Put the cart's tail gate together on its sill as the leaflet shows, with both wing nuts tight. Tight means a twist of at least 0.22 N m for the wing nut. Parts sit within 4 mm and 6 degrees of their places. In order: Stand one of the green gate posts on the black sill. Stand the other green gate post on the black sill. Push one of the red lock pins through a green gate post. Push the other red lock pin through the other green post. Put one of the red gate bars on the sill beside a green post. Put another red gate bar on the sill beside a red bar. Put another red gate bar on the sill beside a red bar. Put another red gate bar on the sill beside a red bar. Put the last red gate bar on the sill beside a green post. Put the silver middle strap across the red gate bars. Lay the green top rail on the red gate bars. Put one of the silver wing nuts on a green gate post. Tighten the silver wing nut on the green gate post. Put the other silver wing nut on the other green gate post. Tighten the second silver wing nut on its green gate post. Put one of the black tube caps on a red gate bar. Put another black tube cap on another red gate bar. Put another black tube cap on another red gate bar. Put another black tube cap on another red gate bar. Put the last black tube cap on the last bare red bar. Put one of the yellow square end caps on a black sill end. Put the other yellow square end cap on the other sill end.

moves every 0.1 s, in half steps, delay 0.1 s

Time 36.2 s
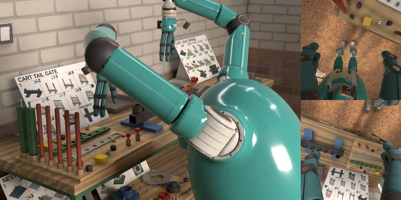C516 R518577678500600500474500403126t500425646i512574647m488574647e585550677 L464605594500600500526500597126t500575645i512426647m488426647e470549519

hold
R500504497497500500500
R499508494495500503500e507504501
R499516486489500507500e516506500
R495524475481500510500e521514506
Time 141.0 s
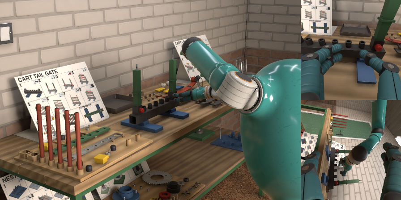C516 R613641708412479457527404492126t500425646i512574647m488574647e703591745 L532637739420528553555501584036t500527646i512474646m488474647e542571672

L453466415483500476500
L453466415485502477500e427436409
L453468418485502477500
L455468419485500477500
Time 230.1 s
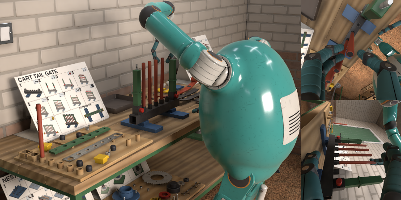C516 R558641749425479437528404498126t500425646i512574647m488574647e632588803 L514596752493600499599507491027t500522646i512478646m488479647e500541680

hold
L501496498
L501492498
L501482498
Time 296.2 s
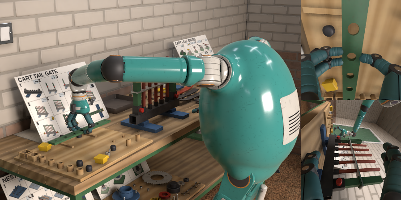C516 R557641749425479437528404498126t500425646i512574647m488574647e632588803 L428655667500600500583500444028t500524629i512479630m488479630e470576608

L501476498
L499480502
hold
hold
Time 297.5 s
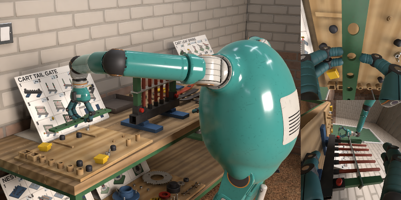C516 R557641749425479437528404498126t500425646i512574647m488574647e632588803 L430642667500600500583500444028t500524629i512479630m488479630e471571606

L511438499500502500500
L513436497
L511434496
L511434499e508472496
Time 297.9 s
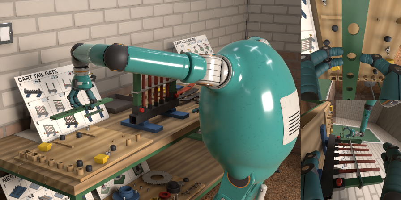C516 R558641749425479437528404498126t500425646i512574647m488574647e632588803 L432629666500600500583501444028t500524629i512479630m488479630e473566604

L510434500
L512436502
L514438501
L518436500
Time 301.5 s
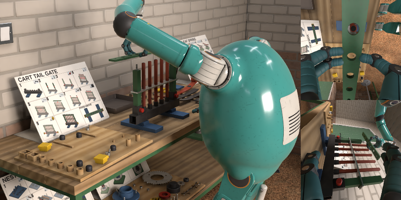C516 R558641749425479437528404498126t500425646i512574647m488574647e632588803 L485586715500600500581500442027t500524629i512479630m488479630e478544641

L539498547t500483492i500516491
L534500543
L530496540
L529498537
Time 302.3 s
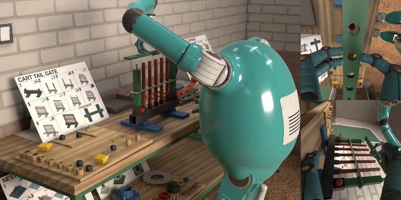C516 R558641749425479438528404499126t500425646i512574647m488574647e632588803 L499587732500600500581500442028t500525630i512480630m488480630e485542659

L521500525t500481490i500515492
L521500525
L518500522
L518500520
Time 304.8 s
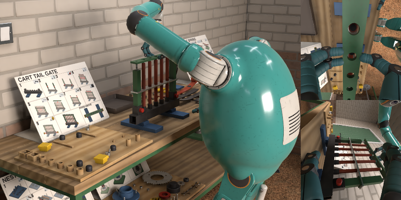C516 R558641749425479437528404498126t500425646i512574647m488574647e632588803 L505593742500600501581501442027t500525630i512480630m488480630e488545669

hold
hold
hold
L500496500t500481489i500515493m500514493
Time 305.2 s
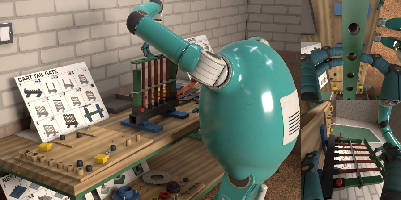C516 R558641749425479437528404498126t500425646i512574647m488574647e632588803 L505593742500600501581501442027t500525630i512480630m488480630e488545669

hold
L502498501
L502500501
L500500503
hold
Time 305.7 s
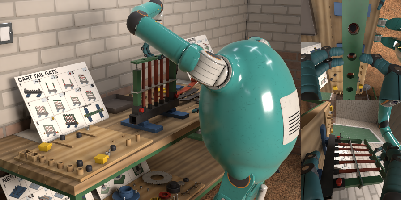C516 R558641749425479437528404498126t500425646i512574647m488574647e632588803 L505594742500600501581501442027t500524630i512480630m488480630e488545669

L500500503
L502500501498498499500
L500500500
L500500500500500500500
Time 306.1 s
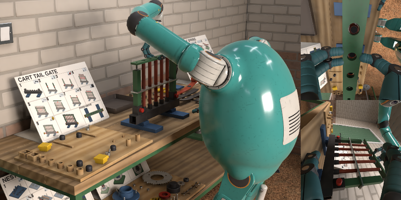C516 R558641749425479437528404498126t500425646i512574647m488574647e632588803 L505594742501600501582500443027t500524630i512480630m488480630e489546669

L500504500
L500506500
L501504498
L501502498
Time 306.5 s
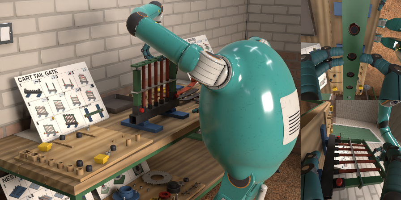C516 R558641749425479437528404498126t500425646i512574647m488574647e632588803 L505596742501600501582500442027t500524630i512480630m488480630e488546669

hold
L500498500
hold
hold
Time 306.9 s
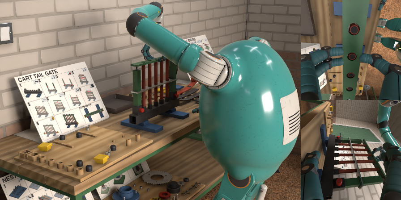C516 R558641749425479437528404498126t500425646i512574647m488574647e632588803 L505597742501600501582500442027t500524630i512480630m488480630e488547669

L501498498
hold
L501500498
L501502498
L501504498
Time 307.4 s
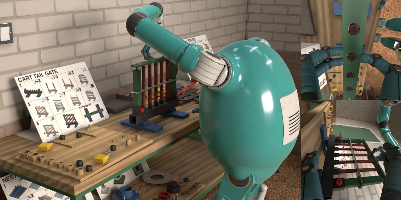C516 R558641749425479437528404498126t500425646i512574647m488574647e632588803 L505597742501600501582500442027t500524630i512480630m488480630e488547669

L501504498
L500504497
L498504499
L500502500
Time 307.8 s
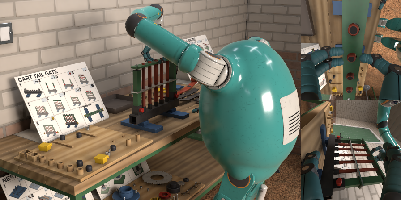C516 R558641749425479437528404498126t500425646i512574647m488574647e632588803 L505599742501600501582500442027t500524630i512480630m488480630e487547669

L500500500
L500500500
hold
L500500500
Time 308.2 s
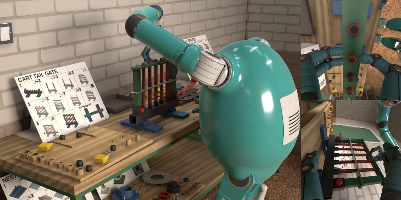C516 R558641749425479437528404498126t500425646i512574647m488574647e632588803 L505600742501600501582500442027t500524630i512480630m488480630e487548669

hold
L502500501
L502500501e503494500
L500500500
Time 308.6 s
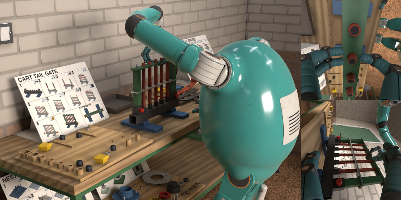C516 R558641749425479437528404498126t500425646i512574647m488574647e632588803 L505601742501600501582500442027t500524630i512480630m488480630e487548669

L500502500
hold
L500496500
hold
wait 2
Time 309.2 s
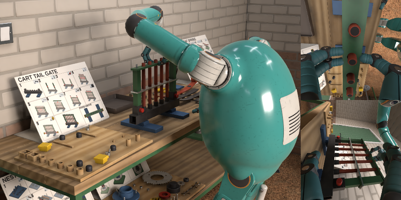C516 R558641749425479437528404498126t500425646i512574647m488574647e632588803 L505601742501600501582500442027t500524629i512480630m488480630e487548669

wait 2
L500500500t500483492i500514494
Lt500489496i500511498m500511497
Lt500500510i500496511m500496511
Lt500524519i500469519m500469519
Lt500546515i500453515m500453515
Lt500545506i500454505m500454505
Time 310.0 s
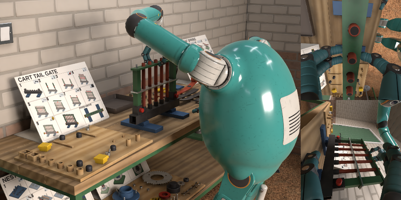C516 R558641749425479437528404498126t500425646i512574647m488574647e632588803 L505601742501600501582500442039t500529640i512472642m488472641e487548669

hold
Lt500512497
hold
Lt500503500
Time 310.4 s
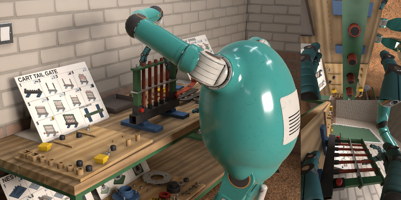C516 R558641749425479437528404498126t500425646i512574647m488574647e632588803 L505601742501600501582500442126t500573646i512428647m488428647e487548669

Lt500500499i500501500m500501500
L501496498t500499500i500501500m500501500
L500492497
L498480496500498500500t500497501i500502500m500502500
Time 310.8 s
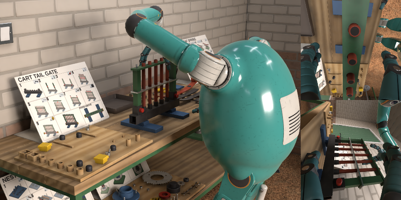C516 R558641749425479437528404498126t500425646i512574647m488574647e632588803 L505601742501600501582500442126t500574645i512428647m488428647e487548669

L498466493t500491503i500507502m500507502
L496456489499496502500t500497501i500501501m500501501
L494454488499494502500t500488503i500509503m500509503
L488460483499488502500t500500498i500501499m500502499
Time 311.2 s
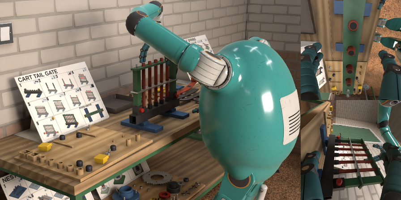C516 R558641749425479437528404498126t500425646i512574647m488574647e632588803 L504594741500600501583500444120t500569647i512432648m488432648e488545668

L482470475500482500500t500500498
L478482467500474500500t500502498i500498498m500499498
L475492461500468500500t500498499i500502499m500501499
L473498457500464500500t500496499i500504499m500503499
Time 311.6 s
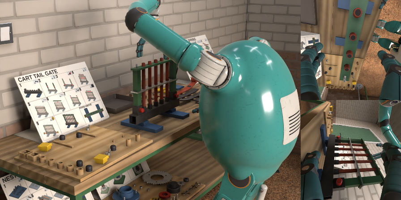C516 R558641749425479437528404498126t500425646i512574647m488574647e632588803 L501588735500600500590500455116t500567646i512434647m488435647e487541663

L471500456498464499500t500495499m500504499
L470500455498464499500i500504500m500504500e487490453
L471500453500462500500t500497500i500505500m500505500
L471498453500462500500t500492500i500510500m500506500
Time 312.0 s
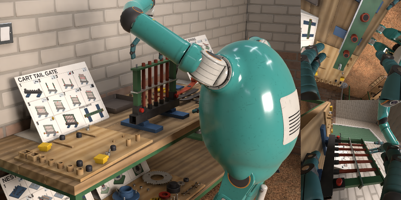C516 R558641749425479437528404498126t500425646i512574647m488574647e632588803 L495587726500600500598500481106t500562645i512438647m488439646e483540653

L471498453500462500500t500492500i500505500m500506500
L471500456500462500500t500491500i500504500m500505500
L473498457500462500500t500494500i500504500m500505500
L473498457498464499500t500494500m500505500
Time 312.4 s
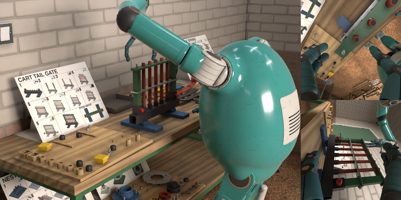C516 R558641749425479437528404498126t500425646i512574647m488574647e632588803 L488587716500600501599500511091t500554645i512445647m488445646e481539642

L473500454498464499500t500495500i500505500m500506500
L471502453499462502500t500494500i500505500m500505500e499494453
L470500455499462502500t500494500i500505500m500506500
L471498456500462500500t500494500i500510500m500505500
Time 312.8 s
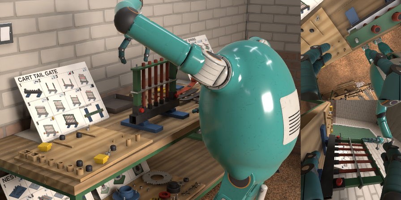C516 R558641749425479437528404498126t500425646i512574647m488574647e632588803 L482587706500600500592500538079t500547645i512450647m488451646e480539631

L471498456500462500500t500495500i500505500m500505500
L473500454500464500500t500495500i500505500m500505500
L473500454500464500500t500496500i500505500m500505500
L475506454500462500500t500496500m500505500
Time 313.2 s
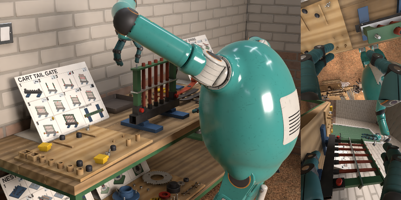C516 R558641749425479437528404498126t500425646i512574647m488574647e632588803 L476587696500600500578500563066t500541645i512457647m488457646e480539622

L478514454498462499500t500497500i500505500m500505500
L481524456498462499500t500497500i500505500m500505500e506504461
L485532462500464500500t500497500i500502500m500502500
L491524472500474500500t500489498i500508499m500508499
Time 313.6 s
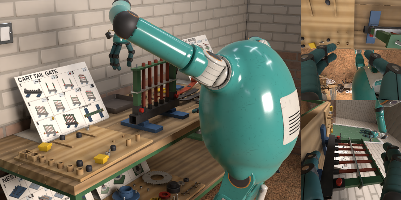C516 R558641749425479437528404498126t500425646i512574647m488574647e632588803 L471590686500600500557500582057t500537645i512463647m488462646e480541612

L497514487499488502500t500499500i500501500m500501500
Lt500502500i500501500m500501500
L500498503500500500500t500505501
hold
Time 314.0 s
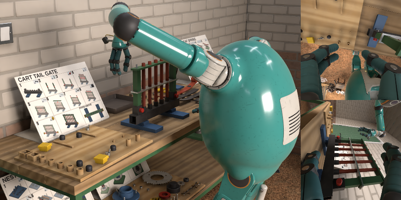C516 R558641749425479437528404498126t500425646i512574647m488574647e632588803 L470593682499600500546500589050t500533645i512466647m488466646e481542609

Lt500500501i500501500m500501500
L498510490500490500500t500497500i500502500m500502500
L493526474500474500500t500493499i500505499m500505500
L492534462500466500500t500496499i500503500m500502500
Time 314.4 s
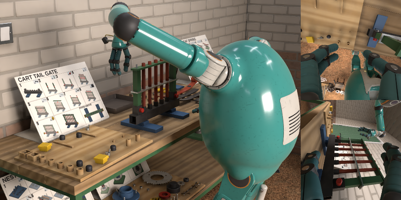C516 R558641749425479437528404498126t500425646i512574647m488574647e632588803 L470594682500600500544500590051t500534646i512467647m488466646e481542608

L490536458500462500500t500491498i500508499m500507499
L490536458500462500500t500501500i500500501m500501500
L490536458500462500500t500501501i500500501
L490536458500462500500m500500501
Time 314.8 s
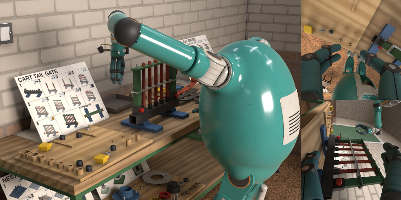C516 R558641749425479437528404498126t500425646i512574647m488574647e632588803 L468602673500600500517500598038t500527644i512472646m488471646e482546600

L492538460500464500500i500501500
L492538460500464500500t500498500i500503499
L490536458500462500500t500492498i500508498m500506499
L488536457500462500500t500496499i500503499m500503499
